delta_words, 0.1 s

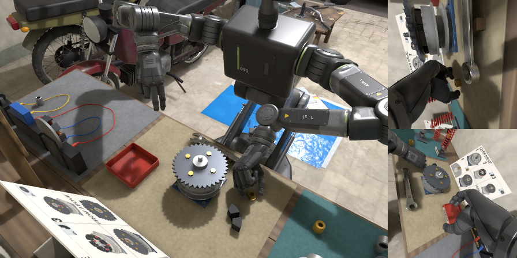R -105 523 654, 0 100 1, 15 1 -99, 58, tips 15 11 124, 24 83 126, 6 83 125, -10 40 66, -21 39 60. L 166 693 437, 24 64 -73, 95 0 31, 21, tips 15 -22 125, 15 -72 125, 6 -43 74, -10 -40 66, -22 -39 59. Base. Camera 713, 0 70 71, 100 0 0

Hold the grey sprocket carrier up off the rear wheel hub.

R right 11 down 1 near 16 open 1t500500500m500500500r500500500l500500500 L right 2 up 23 tipaway 2 ccw 2 tipleft 1 close 1t500500500i500500500m500500500l500500500 B500500500
